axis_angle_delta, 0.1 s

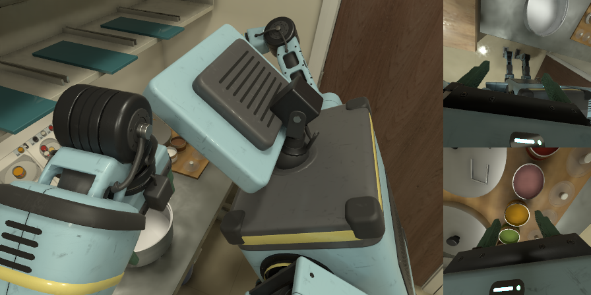R 514 -453 934, 1 0 -100, -89 -45 -1, 72. L 308 218 1206, 0 -21 -98, -2 -98 21, 110. Base. Camera 129 464 1582, 22 -75 -63, -95 -31 4

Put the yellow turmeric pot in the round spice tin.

right position: 0.0 0.0 -0.3
base: 0.0 0.0 0.0
